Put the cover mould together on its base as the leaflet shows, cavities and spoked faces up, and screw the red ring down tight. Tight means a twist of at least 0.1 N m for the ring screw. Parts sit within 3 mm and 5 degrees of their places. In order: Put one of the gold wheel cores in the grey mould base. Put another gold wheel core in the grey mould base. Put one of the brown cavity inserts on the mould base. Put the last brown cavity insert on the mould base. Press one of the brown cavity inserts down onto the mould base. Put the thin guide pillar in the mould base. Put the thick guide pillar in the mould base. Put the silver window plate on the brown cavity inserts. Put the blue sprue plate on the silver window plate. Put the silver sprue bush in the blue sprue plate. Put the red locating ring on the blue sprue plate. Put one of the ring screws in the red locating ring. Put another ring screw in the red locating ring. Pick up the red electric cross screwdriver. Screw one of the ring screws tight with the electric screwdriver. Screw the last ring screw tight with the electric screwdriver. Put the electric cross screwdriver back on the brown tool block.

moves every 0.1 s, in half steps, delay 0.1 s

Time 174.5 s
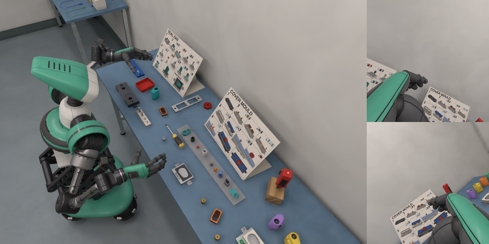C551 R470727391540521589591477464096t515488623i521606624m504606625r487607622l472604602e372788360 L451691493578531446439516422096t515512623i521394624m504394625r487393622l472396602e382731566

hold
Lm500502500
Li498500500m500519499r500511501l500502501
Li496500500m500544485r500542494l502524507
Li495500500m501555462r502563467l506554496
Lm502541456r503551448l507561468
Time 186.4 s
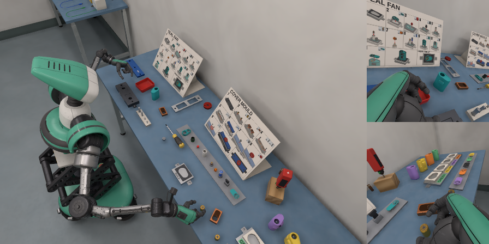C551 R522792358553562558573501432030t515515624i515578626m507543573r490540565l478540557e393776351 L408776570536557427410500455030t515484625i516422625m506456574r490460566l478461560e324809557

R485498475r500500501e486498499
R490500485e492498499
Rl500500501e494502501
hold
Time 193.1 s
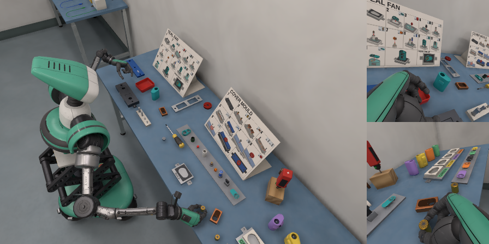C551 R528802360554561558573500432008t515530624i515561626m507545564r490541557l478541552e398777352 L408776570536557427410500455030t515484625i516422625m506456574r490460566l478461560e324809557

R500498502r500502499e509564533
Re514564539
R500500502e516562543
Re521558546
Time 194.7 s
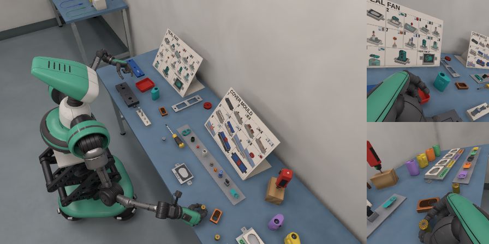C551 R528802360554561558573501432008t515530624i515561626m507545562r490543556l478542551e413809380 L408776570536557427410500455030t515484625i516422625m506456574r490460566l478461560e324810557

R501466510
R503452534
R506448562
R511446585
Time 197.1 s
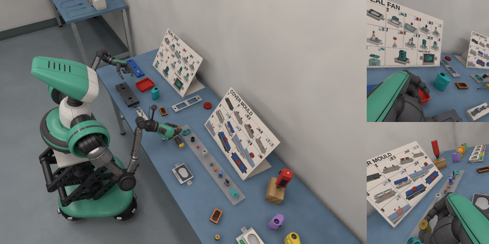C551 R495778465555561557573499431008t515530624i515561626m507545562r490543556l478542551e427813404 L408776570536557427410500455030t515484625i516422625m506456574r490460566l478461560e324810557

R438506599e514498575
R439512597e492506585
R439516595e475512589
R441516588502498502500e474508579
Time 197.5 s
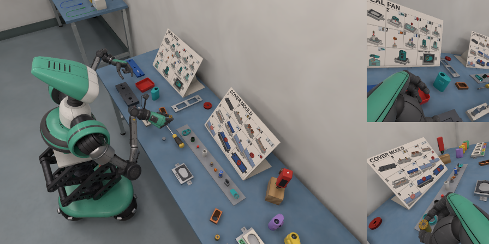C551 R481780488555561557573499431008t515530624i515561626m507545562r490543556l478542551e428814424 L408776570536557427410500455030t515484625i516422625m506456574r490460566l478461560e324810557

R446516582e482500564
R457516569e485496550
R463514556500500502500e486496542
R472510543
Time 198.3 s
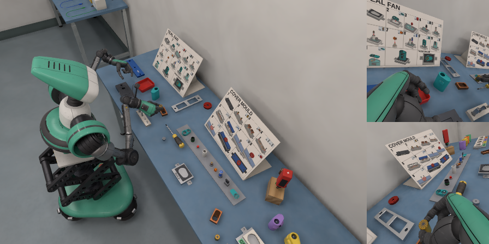C551 R468785510554562557573500431008t515530624i515561625m507545562r490543556l478542551e424814439 L408776570536557427410500455030t515484625i516422625m506456574r490460566l478461560e324809557

hold
hold
Rt503514496
R500488498500500498500e502490498 L498488500e494490501
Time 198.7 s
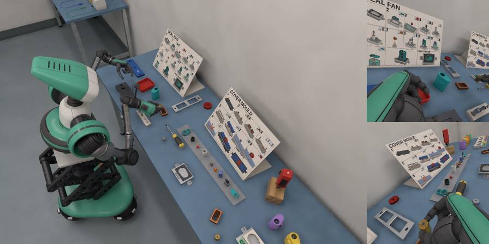C551 R468785510554562557573500431008t515530624i515561625m507545562r490543556l478542551e424814439 L408776570536557427410500455030t515484625i516422625m506456574r490460566l478461560e324809557

R498472498e500472496 L498472498502500498500e484468502
R498454498e495452492 L498456498e476446502
R496444498e491442495 L496446496e474434503
R498440498e492440497 L496442498e478432504
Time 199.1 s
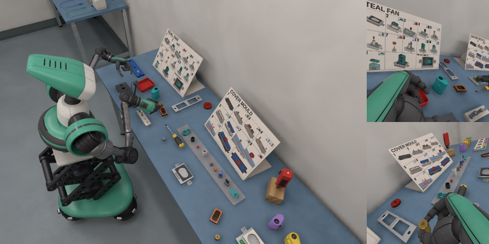C551 R468777509555561557573499431008t516530624i515561625m507545562r490543556l478542551e423805438 L407768570537558427410501456030t515484625i516422625m506456574r490460566l478461560e320800558

R498448500500500500500e489444495 L500448500e482438502
R500456502e489446491 L502456502e486444497
R500456500e491446489 L500456500e486444497
R500456500e491446489 L500456500e486444497
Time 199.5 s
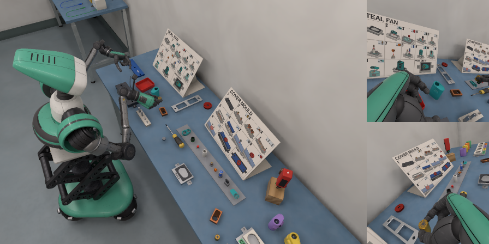C551 R468768509555561557573499431008t516530624i515561625m507545562r490543556l478542551e422797437 L408759570537557427410501456030t515484625i516422625m506456574r490460566l478461560e318791558

R500456500e491446491 L500458498e486444497
R500458500e491448491 L500460500e488446497
R500460500e491450491 L500460500e488446497
R500460500e491450493 L500460502e488446499
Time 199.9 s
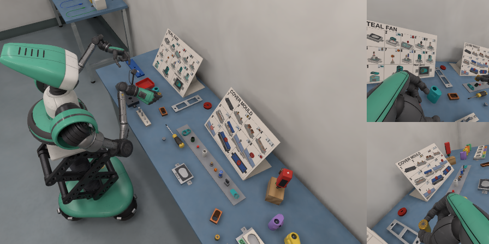C551 R468759509555561557573499431008t516530624i515561625m507545562r490543556l478542551e420786435 L408750570537557427410501456030t515484625i516422625m506456574r490460566l478461560e315779558

R500466500e491452491 L500466500500498502500e486448497
R500480500e491460487 L502480500e485456495
R500494500498500502500 Le490476497
hold
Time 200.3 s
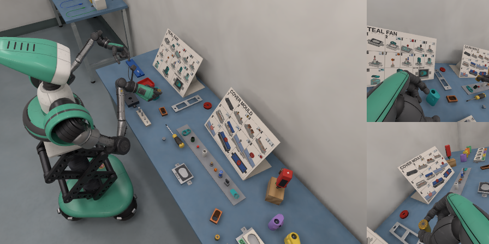C551 R468754509555561557573500431008t516530624i515561625m507545562r490543556l478542551e418776433 L408745570537558427411500455030t515484625i516422625m506456574r490460566l478461560e312769557

L500502502
hold
R500496500
hold
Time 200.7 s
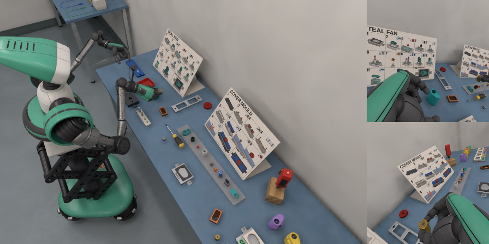C551 R468754510554562557573500431008t516530624i515561625m507545562r490543556l478542551e418776433 L408745571537558427411500455030t515484625i516422625m506456574r490460566l478461560e312768557

Rt500514496 B499502500
B496507500
B493514500
B489522501
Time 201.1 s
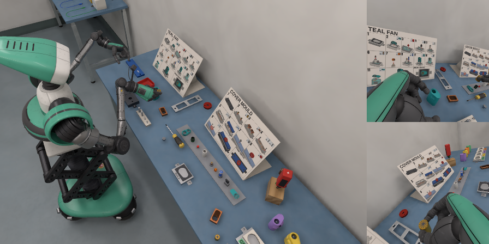C551 R467754510554562557573500431008t515530624i515561625m507545562r490543556l478542551e417776434 L407745571537558427411500455030t515484625i516422625m506456574r490460566l478461560e311768558

B486528501
B483533501
B482537501
B479542501
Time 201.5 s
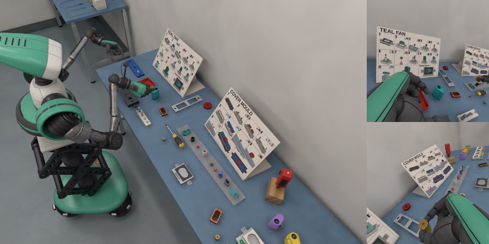C551 R453754519554562557573500431008t515530624i515561625m507545562r490543556l478542551e404776443 L393745580537558427411500455030t515484625i516422625m506456574r490460566l478461560e297768566

B478544501
B477546501
R496496500 B477546502
B477546501
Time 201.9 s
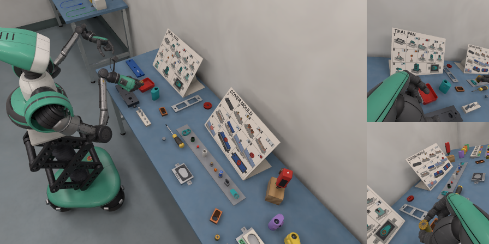C551 R436754530554562557573500432008t515530624i515561625m507545562r490543556l478542551e386776454 L375745591537558427411500454030t515484625i516422625m506456574r490460566l478461560e279768577

B479543501
B480540501
Rt502514496 B482535502
B485530501
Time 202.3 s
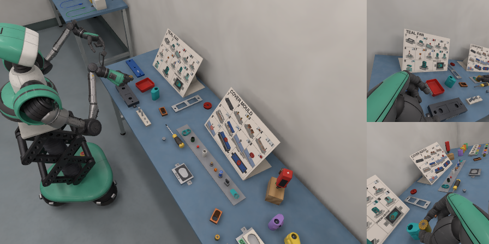C551 R421754540554562557573500432008t515530624i515561625m507545562r490543556l478542551e374776462 L361745600538558427411500454030t515484625i516422625m506456574r490460566l478461560e267768585

B488524501
B491518500
B495510500
hold
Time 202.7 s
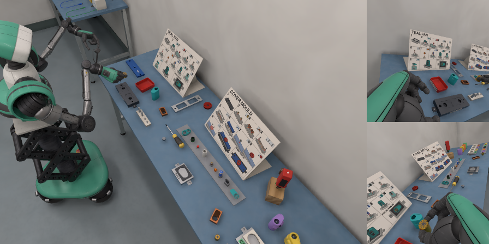C551 R412754545554562557573499432008t515530624i515561625m507545562r490543556l478542551e364776468 L352745605538557427411500454030t515484625i516422625m506456574r490460566l478461560e256768590

hold
hold
hold
hold
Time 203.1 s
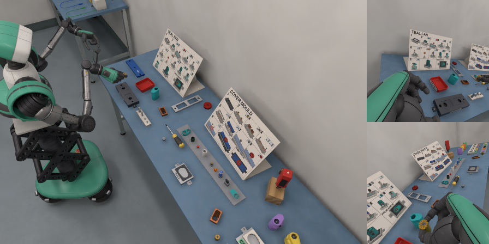C551 R413754545553562557573500432008t515530624i515561625m507545562r490543556l478542551e364776468 L352745605538558428411500454030t515484625i516422625m506456574r490460566l478461560e256768591

hold
hold
hold
R504510500 L500516500
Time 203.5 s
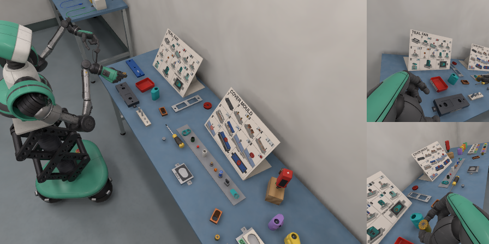C551 R413754545553562557573500432008t515530624i515561625m507545562r490543556l478542551e364776468 L352745605538558428411500454030t515484625i516422625m506456574r490460566l478461560e256768591

R504524500 L498534500
R504546500502500500500 L498560500
R502564500 L498576500
R502580500e482520462 L500586500
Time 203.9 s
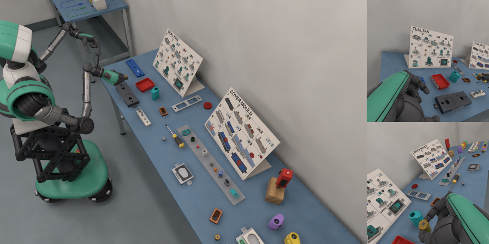C551 R413760545554562558573500432008t515530624i515561625m507545562r490543556l478542551e362777466 L352753606538558427411500454030t515484625i516422625m506456574r490460566l478461560e254771588

R500588500e482518464 L500584500
R500586500e483514468 L500576502
R500576502e483512474 L498566502500502500500
R500564500e486508479 L498550502
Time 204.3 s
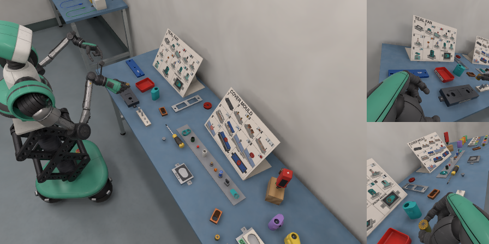C551 R414778545553561558573500432008t515530624i515561625m507545562r490543556l478542551e358781459 L352769606538557427411500454030t515484625i516422625m506456574r490460566l478461560e252775581

R498554500e488506485 L498536500
R498542500 L500518500
R500530500
R500516498
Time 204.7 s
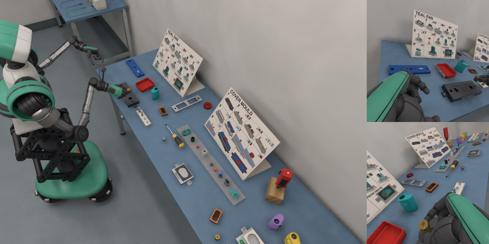C551 R413788545553561558573500432008t515530624i515561625m507545562r490543556l478542551e356782455 L352776606537557427411500455030t515484625i516422625m506456574r490460566l478461560e252777579

R500504500
hold
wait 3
R500510496498500498500
R499522492496500496500
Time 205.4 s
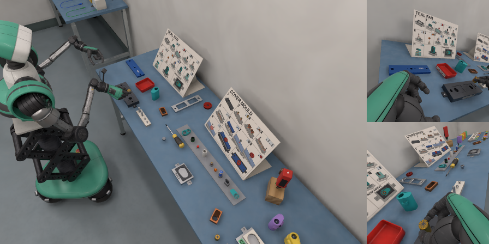C551 R413790545553561558574500432008t515530624i515561625m507545562r490543556l478542551e355783455 L352776606537557427411500455030t515484625i516422625m506456574r490460566l478461560e252777579

R499530490
R499528494498500498500
R500524496
R500518498498500500500t503514496i502486495
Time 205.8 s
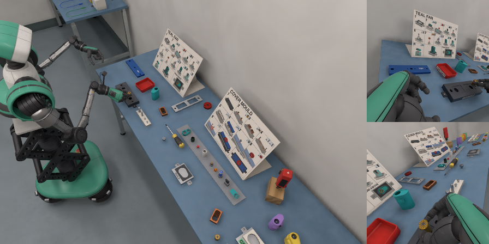C551 R413795543554562557574497432008t515530624i515561625m507545562r490543556l478542551e354783453 L352776606537557427411500455030t515484625i516422625m506456574r490460566l478461560e252777579

R500510498
hold
hold
hold
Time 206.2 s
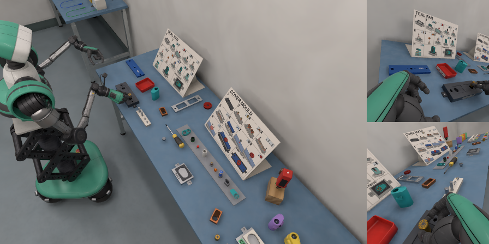C551 R413798543554562556574497432008t516530624i515561625m507545562r490543556l478542551e354784452 L352776606537557427411500455030t515484625i516422625m506456574r490460566l478461560e252777579

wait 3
R498496500
hold
R500498500
hold
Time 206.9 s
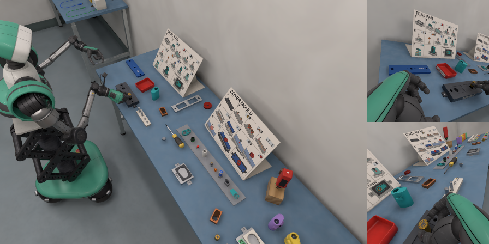C551 R413797543554562556574497432008t516530624i515561625m507545562r490543556l478542551e354784452 L352776606537557427411500455030t515484625i516422625m506456574r490460566l478461560e252777579

hold
R500502500
R500506500t500515496
R500510500498500500500
R500510498
R500510500
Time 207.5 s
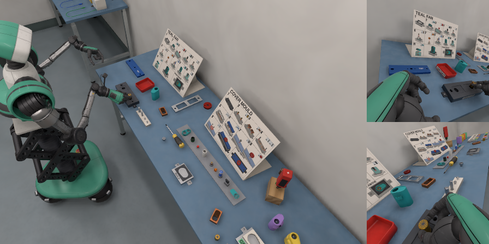C551 R413799543554563556574496432008t516530624i515561625m507545562r490543556l478542551e353784452 L352776606537557427411500455030t515484625i516422625m506456574r490460566l478461560e252777579

R500512500
R500512500
R500512498e504500498
R500516500e504498498
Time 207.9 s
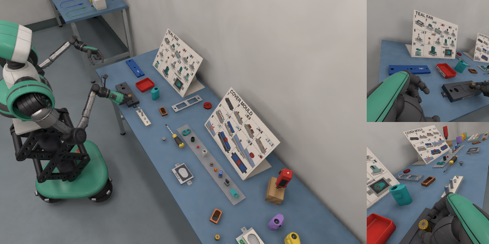C551 R413801543554563556574496432008t515530624i515561625m507545562r490543556l478542551e353784452 L352776606537557427411500455030t515484625i516422625m506456574r490460566l478461560e252777579

R502512502e502500500 L500500500
R500508500
hold
hold
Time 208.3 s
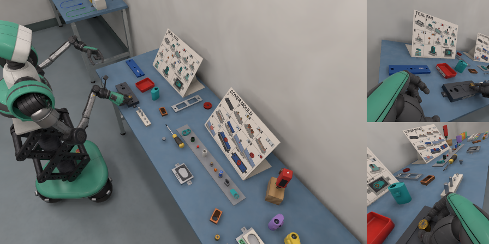C551 R413803543554563556574496432008t517530624i515561625m507545562r490543556l478542551e353784452 L352776606537557427411500455030t515484625i516422625m506456574r490460566l478461560e252777579

hold
Rt499507498i501493498
Rt501500500i500499500
R502504500t500499500i500501500
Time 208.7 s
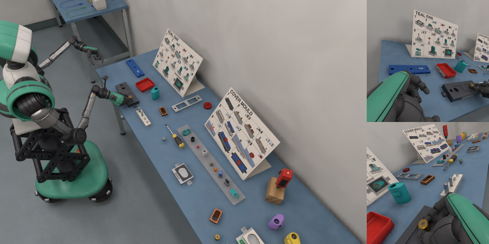C551 R413803543554563556574496432009t517530624i515562625m507545562r490543556l478542551e353784452 L352776606537557427411500455030t515484625i516422625m506456574r490460566l478461560e252777579

R500500500t500498500i500502500
R493488493t500498500i500503500
R488470483t500501500i499500500
R484450463500502500500t500496500i500505500m500500501r500499501l500500501
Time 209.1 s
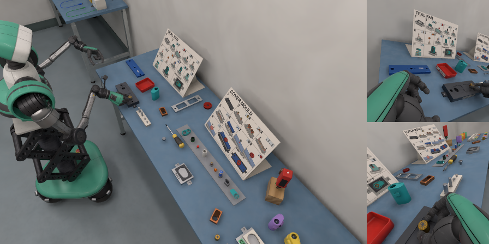C551 R412800542554563556574496432012t517527625i515564625m507545562r490543556l478542551e353784451 L352776606537557427411500455030t515484625i516422625m506456574r490460566l478461560e252777579

R488440445500504500500t499490500i500511500m500499505r500498504l501498503e504498463
R508448423500508502500t498487500i500515500m500499504r500499503l500499503e509494447
R531464404500512502500m500498508r500499506l501498505e512490435
R546476393498514502500m500499507e509488427
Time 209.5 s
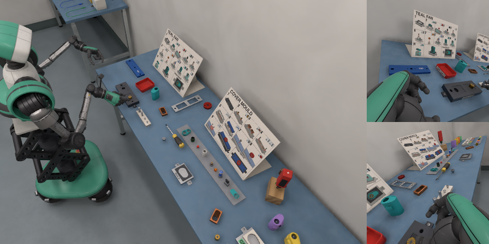C551 R412791530556563554571497430028t516517625i515576626m507544567r490542559l478540554e354784444 L352776606537557427411500455030t515484625i516422625m506456574r490460566l478461560e252777579

R547480391498516502500r500500502l500500503e507484425
R547480391498516502500m500501503r500500502l500500502e505480425
R548484393498516500500r500500502l500500502e503474425
R550488393498514500500e501472426
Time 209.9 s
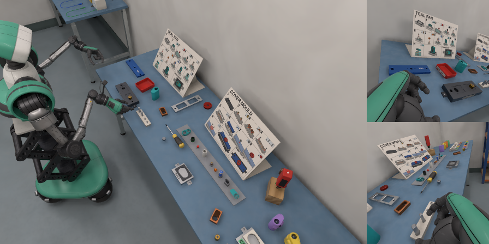C551 R421786508560565547564497423032t515514625i515579625m507544573r490541563l478540558e355780429 L352776606537557427411500455030t515484625i516422625m506456574r490460566l478461560e252777578

R552492392498516502500r500500502e499468426
R552496392498516502500e495466430
R552498394500516502500r500499501e491464433
R552502394498516502500e490464437
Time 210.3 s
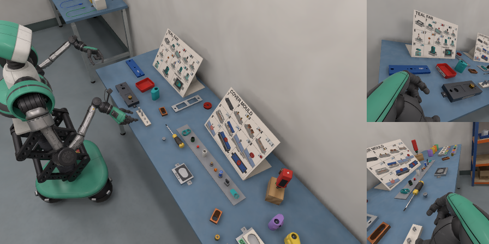C551 R432784486564565541556497417032t515514625i515579625m507544574r490541566l478539559e354774414 L352776606537557427411500455030t515484625i516422625m506456574r490460566l478461560e252776578

R552502392498516502500e488462443
R554502392498516502500e487464449
R554500394498516502500e485468455
R556500396498514502500e488472465
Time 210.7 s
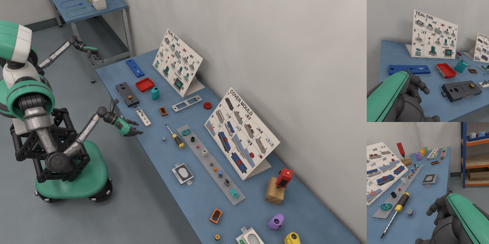C551 R442785463567566534547498412032t515514625i515579625m507544574r490540566l478539559e352766401 L352776606537557427411500455030t515484625i516422625m506456574r490460566l478461560e252776578

R558500396498514502500e489476471
R558502396498516502500e494480479
R560502398498516502500e499484486
R562502399500516502500e505486491
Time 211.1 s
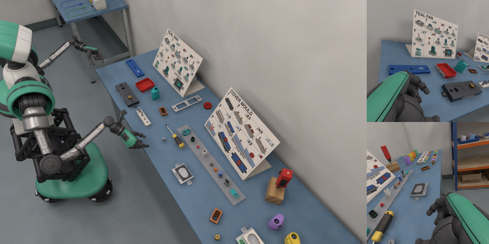C551 R454784442569568527538498407032t515514625i515579625m507544574r490540566l478539559e349761395 L352776606537557427411500455030t515484625i516422625m506456574r490460566l478461560e252777579

R564502399500516502500e512486495
R564500401498516502500e518486496
R562500401498514502500e522486498
R558504398498514502500e522486500
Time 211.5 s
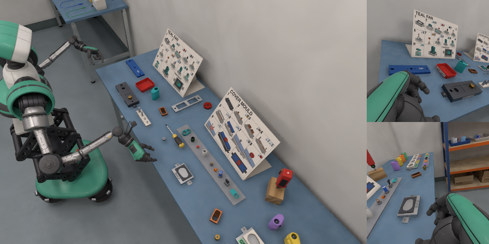C551 R466784421570568520528499404032t515514625i515579625m507544574r490540566l478539559e351758394 L352776606537557427411500455030t515484625i516422625m506456574r490460566l478461560e252776578

R554506396500516502500e522486500
R546510393500516502500e520484500
R539512390500514502500e518486500
R531514386498514502500e514486499
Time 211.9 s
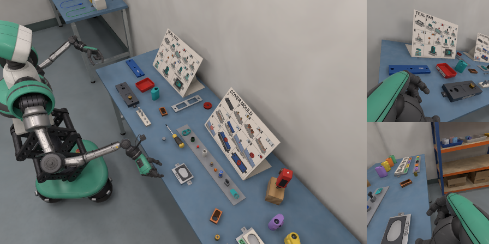C551 R476786399571570513518500402032t515514625i515579625m507544574r490540566l478539559e356755393 L352776606537557427411500455030t515484625i516422625m506456574r490460566l478461560e252777579

R523520387498514502500e514488499
R515520392498512502500e512490499
R512518402500512502500e514488501
R510516417500510500500
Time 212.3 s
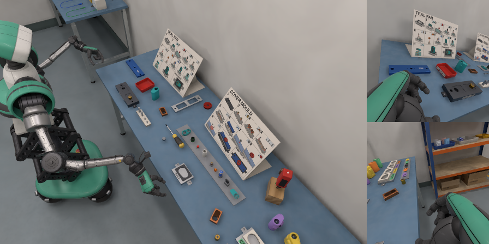C551 R480789376571571507510500400032t515514625i515579625m507544574r490540566l478539559e358752393 L352776606537557427411500455030t515484625i516422625m506456574r490460566l478461560e252777578

R509514431498508500500
R507512445498506502500
R504508461500506502500
R502504478
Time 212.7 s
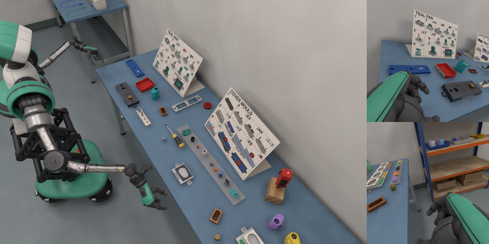C551 R482792362570571503504500400032t515514625i515579625m507544574r490540566l478539559e362750394 L352776606537557427411500455030t515484625i516422625m506456574r490460566l478461560e252777579

hold
hold
hold
B501497500
B505489500
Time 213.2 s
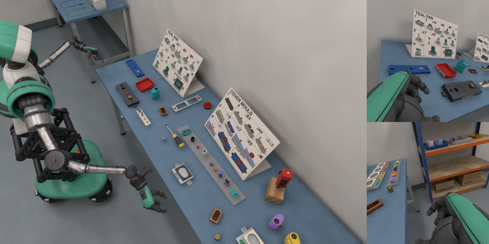C551 R482792361570571502503500400032t515514625i515579625m507544574r490540566l478539559e363750394 L352776606537557427411500455030t515484625i516422625m506456574r490460566l478461560e252777579

B511477501
R506508497500500500500 L506500495500500502500 B517464501
B522454501
B525446501
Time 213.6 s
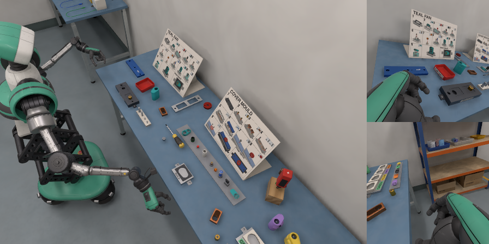C551 R489791357571571502503500400032t515514625i515579625m507544574r490540566l478539559e370750389 L358776602538557427411500454030t515484625i516422625m506456574r490460566l478461560e259777573

L504498498 B528441501
B529439501
B528441501
R500500500 B526445502
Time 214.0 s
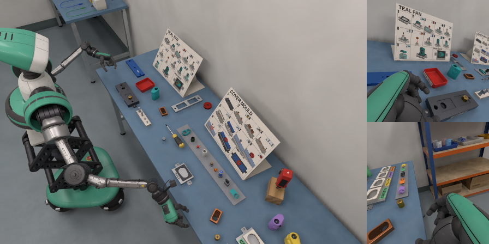C551 R514792341571571503504500400032t515514625i515579625m507544574r490540566l478539559e398751372 L383776586537557427411500454030t515484625i516422625m506456574r490460566l478461560e286777556

B523451501
B518461501
B513473501
B507486501
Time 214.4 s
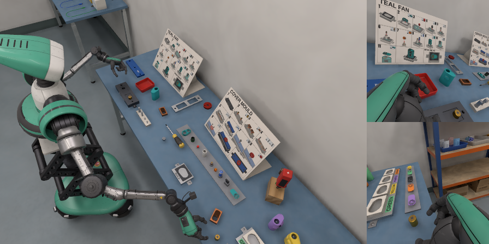C551 R531793331570571503504500400032t515514625i515579625m507544574r490540566l478539559e411750364 L399776575537558427411500454030t515484625i516422625m506456574r490460566l478461560e298777548

hold
hold
hold
hold
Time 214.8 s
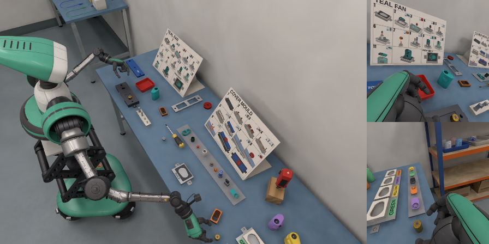C551 R534791330571571503504500400032t515514625i515579625m507544574r490540566l478539559e414750362 L401776574538557427411500454030t515484625i516422625m506456574r490460566l478461560e302777546

hold
hold
hold
R512510495
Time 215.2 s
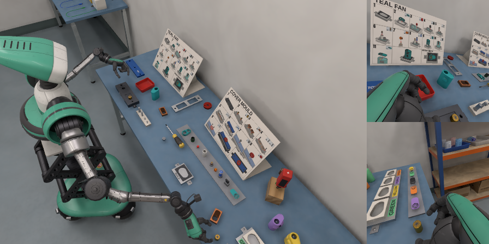C551 R534792330571571503504500400032t515514625i515579625m507544574r490540566l478539559e414751362 L402776574538557427411500454030t515484625i516422625m506456574r490460566l478461560e302777546

R525526487
R535536484
R535534488t500503500i500497500
R530526495t500505500i500495500
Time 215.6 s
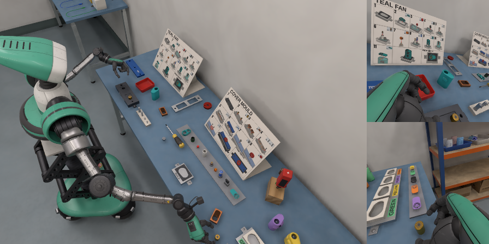C551 R538796327571571503504500400032t515514625i515579625m507544574r490540566l478539559e420751367 L401776574538557427411500454030t515484625i516422625m506456574r490460566l478461560e302777546

R520516500i500495500
R510508503t500505500i500495500
Rt500505500i500495500
R500500500i500495500
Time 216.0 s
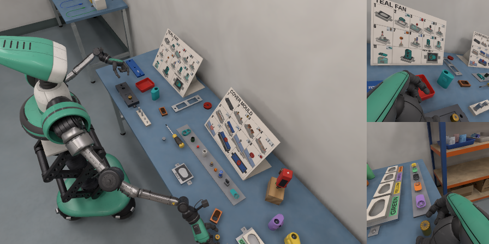C551 R542801327570571503504500400024t516520625i515573626m507544574r490540566l478539559e427751373 L401776574538557427411500454030t515484625i516422625m506456574r490460566l478461560e302777546

Rt500505500i500494500
Rt500505500i500494500
Rt499505500i500494500
Rt499505500i500494500
